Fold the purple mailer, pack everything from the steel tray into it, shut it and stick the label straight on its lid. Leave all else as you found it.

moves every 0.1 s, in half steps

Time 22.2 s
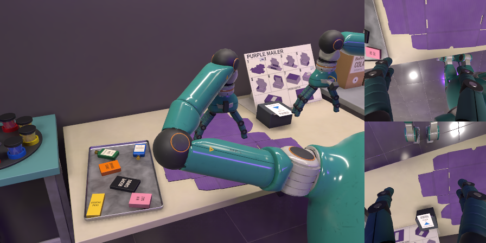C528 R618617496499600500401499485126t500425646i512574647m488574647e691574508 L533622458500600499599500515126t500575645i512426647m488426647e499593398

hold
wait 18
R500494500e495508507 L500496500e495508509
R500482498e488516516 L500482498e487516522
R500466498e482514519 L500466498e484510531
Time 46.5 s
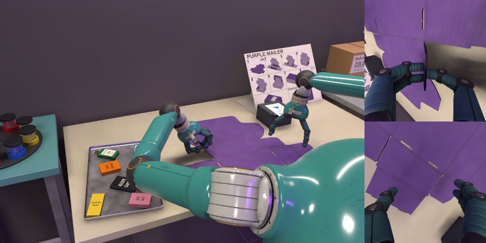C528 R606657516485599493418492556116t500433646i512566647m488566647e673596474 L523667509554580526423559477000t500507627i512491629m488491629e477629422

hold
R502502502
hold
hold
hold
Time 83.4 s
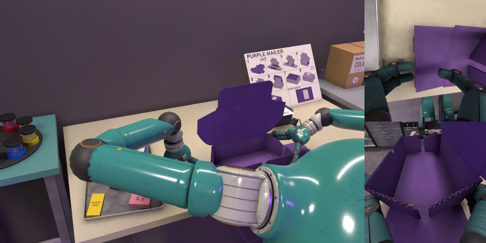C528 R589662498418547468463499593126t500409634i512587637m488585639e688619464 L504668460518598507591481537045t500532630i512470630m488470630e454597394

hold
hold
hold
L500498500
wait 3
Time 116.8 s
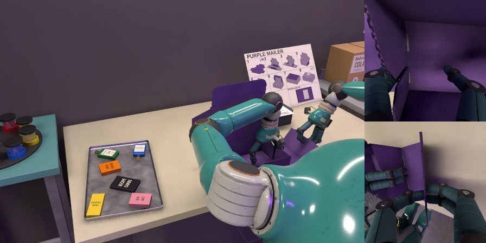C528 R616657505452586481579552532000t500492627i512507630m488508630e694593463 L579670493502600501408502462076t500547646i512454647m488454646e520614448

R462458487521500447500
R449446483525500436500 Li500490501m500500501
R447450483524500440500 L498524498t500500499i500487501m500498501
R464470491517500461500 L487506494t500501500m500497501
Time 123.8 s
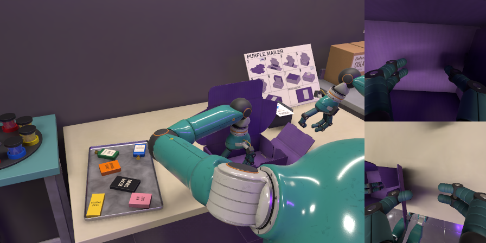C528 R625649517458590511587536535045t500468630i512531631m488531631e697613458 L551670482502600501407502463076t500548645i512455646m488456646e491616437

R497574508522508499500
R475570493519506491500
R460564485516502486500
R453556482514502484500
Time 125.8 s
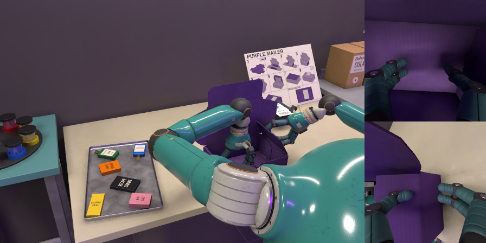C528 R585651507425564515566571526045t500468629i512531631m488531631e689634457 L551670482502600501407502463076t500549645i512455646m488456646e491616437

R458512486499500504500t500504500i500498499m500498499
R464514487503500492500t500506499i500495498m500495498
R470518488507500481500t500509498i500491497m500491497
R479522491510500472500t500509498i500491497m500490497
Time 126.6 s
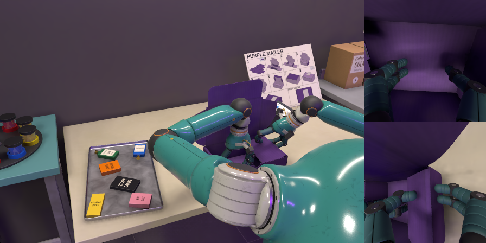C528 R579657504448581529584542534035t500475627i512525629m488530629e678630465 L551670482502600501407502463076t500549645i512457646m488457646e491616437

R499526494526506472500
R504520497526504472500
R508516501525504474500t500503500i500498501m500495500
R512516500523504477500i500498500m500496499
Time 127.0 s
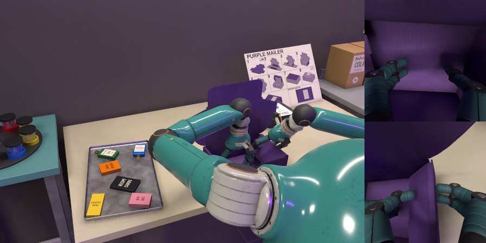C528 R580661503465582546591518537036t500473629i512526630m488527630e673630468 L551670482502600501407502463076t500549645i512456646m488457646e491616437

R512514502522504481500t500504499e484512500
R512512502520502485500t500503500m500498500e487526492 L498518498i500498500
R512514500519502491500i500499500e494538485 L490492499m500497500
R510512499520502495500m500499500e499542480 L484468498t500501500i500496500m500496500
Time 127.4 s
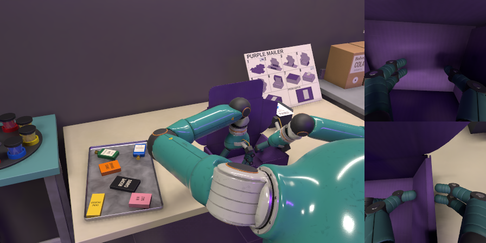C528 R582663503473577558593505537032t500475629i512525630m488524630e670635467 L549668481501600500407501463076t500548645i512455646m488454647e490616437

R506508501t500503499i500498500m500498500e502526486 L488464500500502502500t500502500i500496500m500496500
R504502501506500499500t500504499i500498500e501508494 Lt500503500m500497500
R502502502t500505498i500497499m500497499 L500500500
R502502500500500500500t500505498i500497499m500497499 Lt500503500
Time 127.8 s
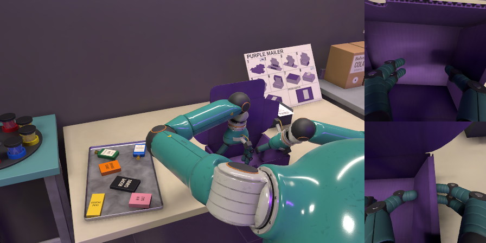C528 R583663503473574562593502537029t500477629i512523629m488523630e671638465 L548665481500600500407500464081t500550645i512451646m488451647e489613437

R500502500497500506500t500506498i500496499m500496499e507510491
R500502500494500513500m500496499e512520482
R500502500494500515500t500505498i500496499m500496499
R500502500494500513500t500506498i500496499m500495499e511522480
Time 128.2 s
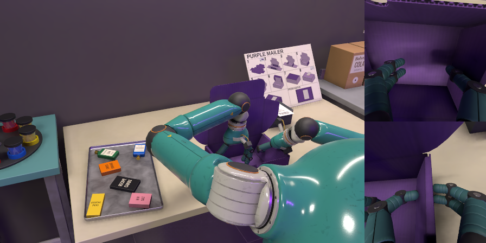C528 R583663503467574559592512537023t500480628i512520629m488521629e673641462 L548665481500600500407500464083t500551645i512451646m488451647e489613437

R500502500497500508500t500506498i500496499m500494499 Lt500499500
R500502500500500502500t500506498i500495499m500494498
R500504500504500487500t500506497i500495499m500493498
R498504500509500479500t500507497i500495499m500493498
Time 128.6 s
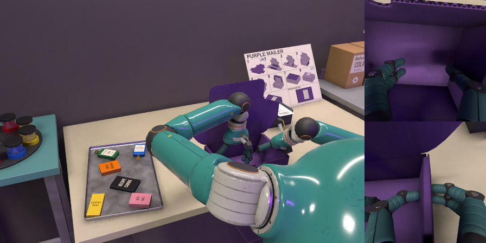C528 R583663503470574560592508537018t500483628i512518629m488518629e672643461 L548665481500600500407500464082t500550645i512451646m488451647e489613437

R498506500508500483500t500507497i500495499m500493498
R500506500t500508497i500493497m500492497
Ri500492497m500491497
Rt500509496i500491496
Rt500507497i500493497m500493497
R500504502t500502499i500498499m500498499
R500502502t500499500i500501500m500501500
Rt500498500i500502500m500502500
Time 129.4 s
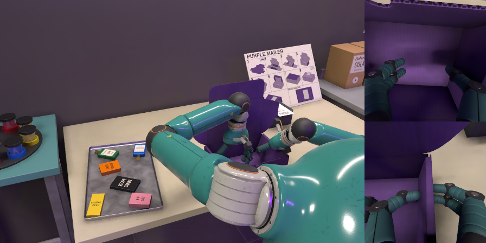C528 R583663503473574561593503537019t500482628i512519630m488519630e670642463 L548665481500600500407500464082t500550645i512451646m488451647e489613437

R500502500
Rt500502500i500499500m500498500
Rt500508498i500494498m500494498
Rt500511496i500491497m500491497
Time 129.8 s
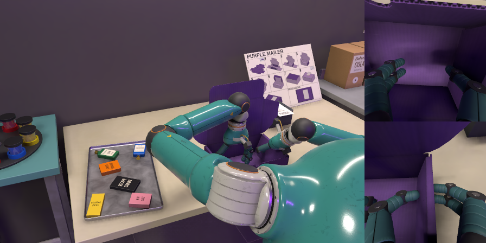C528 R583663503473574561593502537020t500482628i512519630m488519630e669642463 L548665481500600500407500464082t500550645i512451646m488451647e489613437

R500500502497500506500t500511495i500491497m500491496
R500500502494500513500t500511494i500491496m500491496
R500500500494500515500i500492497
R500502498496500513500t500511494i500492497m500490496e512516484
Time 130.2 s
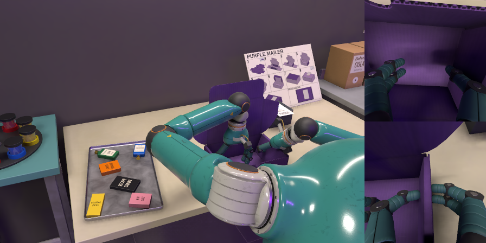C528 R583663503468574559592511537017t500483629i512517629m488518630e672643461 L548665482500600500407500464082t500550645i512451646m488451647e489613437

R500502500497500508500
R500502500498500502500t500513492i500491497m500489496
R500504500504500487500t500515490i500491496m500488495e480510503
R500506500509500479500t500516489i500489495m500487494
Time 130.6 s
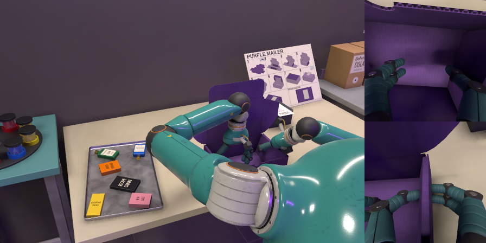C528 R583663503467574559592511537017t500483629i512517630m488518630e671645460 L548665481500600500407500464082t500550645i512451646m488451647e489613437

R500506500508500483500
hold
R502508500499500496500
hold
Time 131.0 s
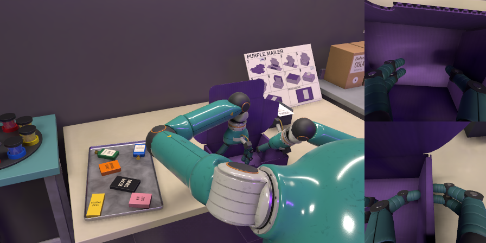C528 R582663503472574561593504537017t500483629i512518630m488518630e669645461 L548665481500600500407500464082t500550645i512451646m488451647e489613437

hold
R502512500
R502516500
R502522500
R502528500
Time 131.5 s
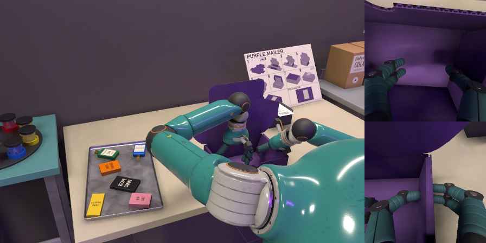C528 R582663503472573562593504537017t500483628i512518630m488518630e669646461 L548665481500600500407500464082t500550645i512451646m488451647e489613437

R502530500
R502532500
hold
R504528499t500512494i500490496m500490496
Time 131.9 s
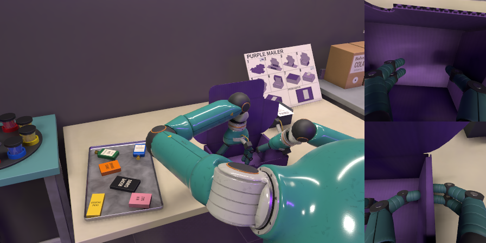C528 R582663504472573562593504537018t500483628i512518630m488518630e669646460 L548665481500600500407500464082t500550645i512451646m488451647e489613437

R504516499t500504499i500496499m500496499
R502504500t500499500i500501500m500501500
R502502500i500501500m500501500
Rt500502500i500498500m500498500
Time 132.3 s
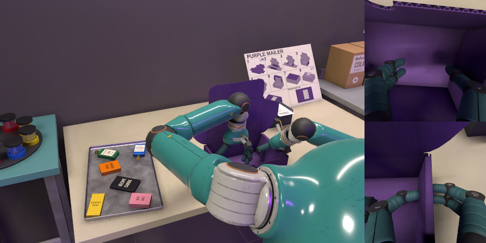C528 R583664503473575561593503537020t500482628i512519630m488519630e668646461 L548665482500600500407500464082t500550645i512451646m488451647e489613437

R500500500t500508497i500492498m500493498
Rt500514493i500488495m500488495
Rt500514492
Ri500488494
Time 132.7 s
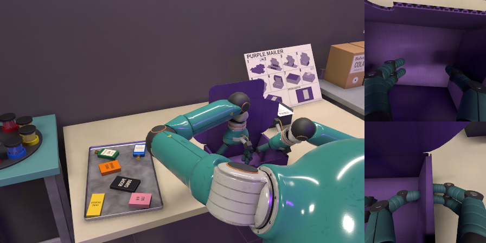C528 R583663503473575561593503537017t500483629i512518630m488517630e668646461 L548665482500600500407500464082t500550645i512451646m488451647e489613437

R500500500499500506500t500516491i500487494m500487494
R500500500495500511500
R502500500494500513500t500516490i500486493
R500502502494500515500t500512492i500490495m500490495e519502489
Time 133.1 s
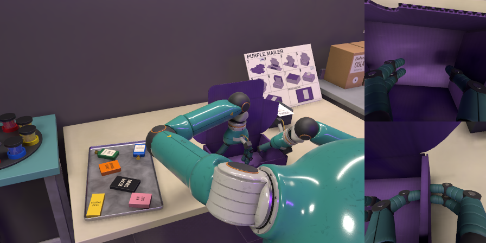C528 R583664503467574558592512537011t500486628i512514629m488515629e670647459 L548665482500600500407500464082t500550645i512451646m488451647e489613437

Rt500510494i500492496m500491496
R500500500500500500500t500511493i500492496m500491496
R500502498505500489500t500512492i500491495m500490495
R500504500509500479500t500513491i500490495m500489495
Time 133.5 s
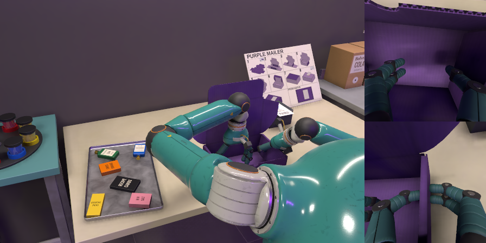C528 R583664503469574560592508537010t500487628i512514629m488514629e671646459 L548665482500600500407500464082t500550645i512451646m488451647e489613437

R500504500508500483500t500513492i500489495m500488495
Ri500488494
Rt500514492i500487493m500487494
hold
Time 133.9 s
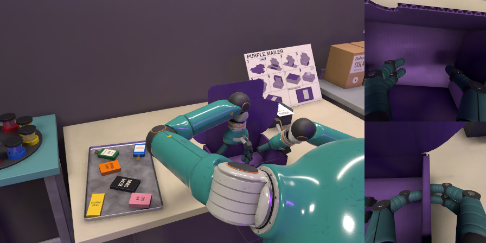C528 R583663503473574561593503537010t500487628i512514630m488514630e668645461 L548665481500600500407500464082t500550645i512451646m488451647e489613437

hold
R500502500t500507496i500493497m500494497
Rt500499500i500501500m500500501
Rt500497500i500502500m500502500
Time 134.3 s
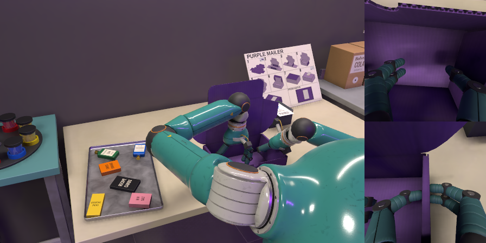C528 R583664504473574561593503537010t500487628i512514630m488514630e668645461 L548665481500600500407500464082t500550645i512451646m488451647e489613437

Rt500501501i500498500m500499500
R500500500t500508497i500492497m500493497
Rt500512494i500490495m500490495
Rm500491496
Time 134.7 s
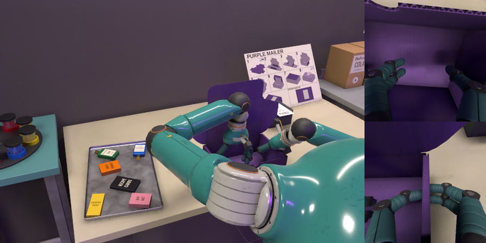C528 R583664503473574561593502537009t500488628i512514630m488513630e668645461 L548665482500600500407500464082t500550645i512451646m488451647e489613437

Rt500511493i500490495m500490495
R500500500497500506500t500512492i500489494
R500500500496500513500t500513491i500488494m500488494
R500500500494500515500t500509494i500492496m500492496
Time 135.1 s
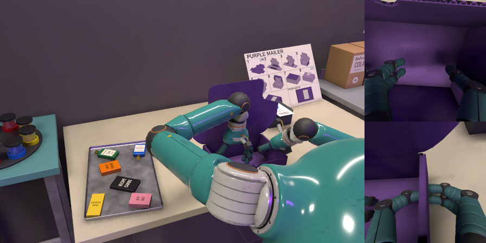C528 R583664503469574560592509537004t500490627i512511629m488512629e670646460 L548665482500600500407500464082t500550645i512451646m488451647e489613437

R500498500494500515500t500510494i500492496m500491496
Rt500512493i500490495m500489495
R500500500t500513491i500489494m500488494
R500502500505500489500
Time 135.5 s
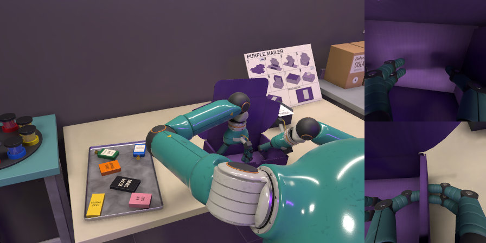C528 R583664503466574558592513537004t500490628i512511629m488512630e672647458 L548665482500600500407500464082t500550645i512451646m488451647e489613437

R500504500509500479500t500514491i500488494m500487493e478486519
R500504500506500483500t500513492i500489495m500488494
Rt500513491i500488494
Rt500514490m500487493
R502504500500500500500
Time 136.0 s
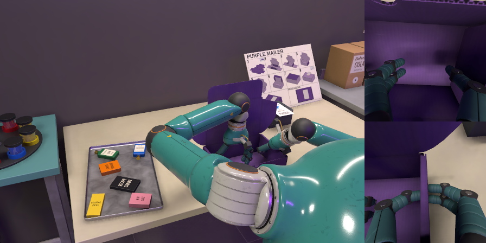C528 R583664503473574561593502537004t500490628i512511630m488511630e668645461 L548665481500600500407500464082t500550645i512451646m488451647e489613437

hold
hold
R500510500t500513491i500489494m500488494
R500516500t500511493i500491495m500490495
R502526500t500509494i500492496m500492496
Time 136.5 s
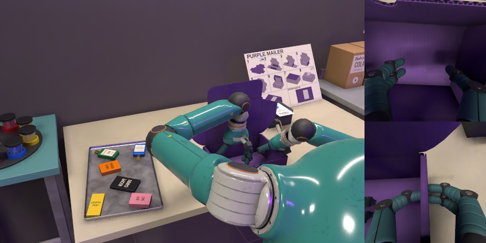C528 R583664503473574562593502537004t500490628i512511630m488511630e668645461 L549665481500600500407500464082t500550645i512451646m488451647e489613437

R502532500t500508495i500493497m500493497
R502532500t500507496
Rt500507498i500494498m500494498
Rt500506498
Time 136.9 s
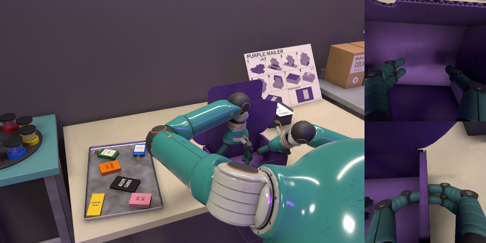C528 R583665504473574562593502537005t500490627i512511629m488511629e669646460 L548665481500600500407500464082t500550645i512451646m488451647e489613437

Ri500495498
hold
R500526498m500495498
R500538498
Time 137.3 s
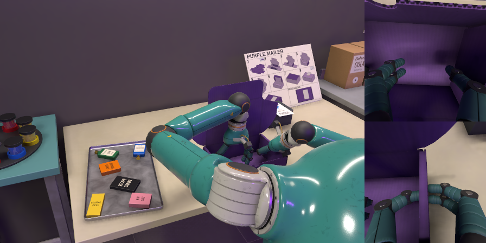C528 R583666504473574562593502537005t500490627i512511629m488511629e669647460 L549665481500600500407500464082t500550645i512451646m488451647e489613437

R502544498t500503499i500497499m500497499
R502544500t500499500i500499500m500499500
Rt500498500i500501500m500501500
Rt500497500i500502500m500502500
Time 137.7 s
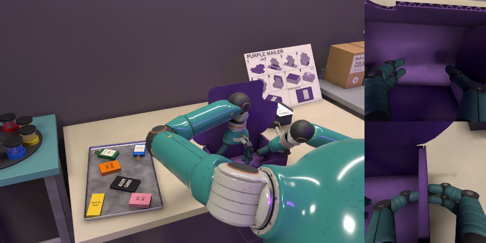C528 R583667503474577559593503538008t500488627i512513629m488513630e668646460 L549665481500600500407500464082t500550645i512451646m488451647e489613437

R500538502i500502500
Rt500499500
hold
R501538504
R501540504
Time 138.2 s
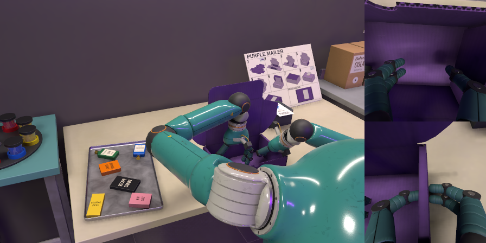C528 R583667503474578558593503538010t500486627i512514629m488514629e668646460 L549665481500600500407500464082t500550645i512451646m488451647e489613437

hold
hold
R501522504t500499500i500501500m500502500e512510488 L501472504t500499500i500501500m500501500
R499504504t500498500i500502500m500503500e509504495 L501444504
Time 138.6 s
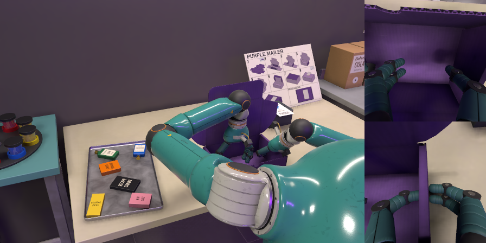C528 R583667503475578557593503538011t500486627i512514630m488515629e668646461 L549661481500600500407500464082t500550645i512451646m488452647e490612437

R497486505t500497500e504500497 L503430504t500495500i500504500m500504500
R496470503511502505500t500495501i500504500m500503500e498496502 L502432500500504500500t500497500i500503500m500503500e501456506
R498460500t500495502i500504501m500504501e495488507 L497438494504524499500t500496500i500504500m500504500e490456497
R500458498t500495502i500504501e493484511 L490448485510546501500t500490500i500508500m500508500e476456487
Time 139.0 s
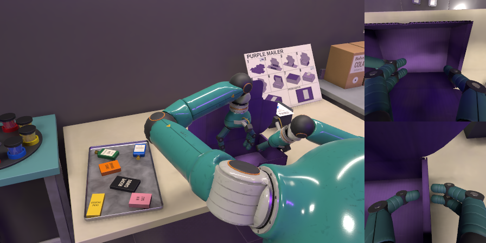C528 R582660503474575561593503537021t500481629i512518630m488519630e667644462 L548647481501600503403501475074t500546645i512455646m488455647e489603438

R500458498498500498500t500495501i500505501m500505501 L487466480514562500500t500501500i500502500m500501500e465468479
R501458496489500495500m500503500 L485480478514570500500t500495500i500505500m500505500
R503458494481500493500t500495500i500505500m500505500 L485486478514572500500t500503500i500498500m500498500
R505460491476500489500t500497500i500503500m500503500 L483488476516574500500t500501500i500499500m500499500
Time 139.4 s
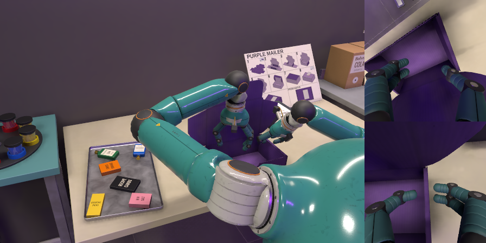C528 R583651502477582553593503537031t500475629i512523631m488523630e663639466 L545641476505599513404501527068t500543646i512459646m488458647e481599433

R504460487472500488500t500494500i500505500m500505500 L483488476516574500500t500502499i500498499m500498499
R502462488472500490500t500496500i500504500m500504500e474454528 L485488478514568500500
R501476494483500494500e489464520 L490494487508542501500t500500499
L497498496504516499500
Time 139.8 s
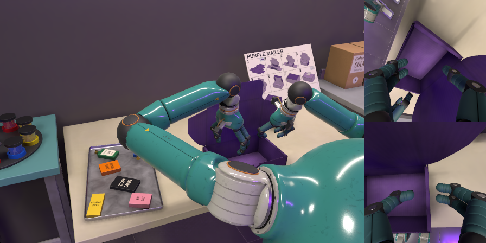C528 R583645499482590540593503536039t500471629i512528631m488528631e658631472 L543639473511597519422497562070t500544645i512457645m488457646e473599426

R502502500
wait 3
L500502500
R500500498
hold
